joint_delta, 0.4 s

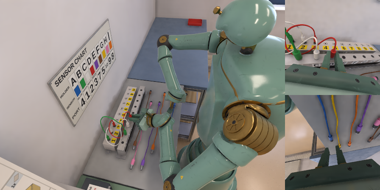R joints 90 13 -125 122 119 -120 66, 277 -175 61, 0 -59 -81, 100 0 0, 21. L joints 39 27 -76 112 -3 -78 97, 492 32 87, 88 -23 -40, -26 -97 0, 14. Torso joints 324. Base. Camera 269 549 836, 20 -67 -72, -97 -24 -5

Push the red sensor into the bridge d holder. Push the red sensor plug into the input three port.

R500501500500500500498500 L497495495480486517506486 B500500500
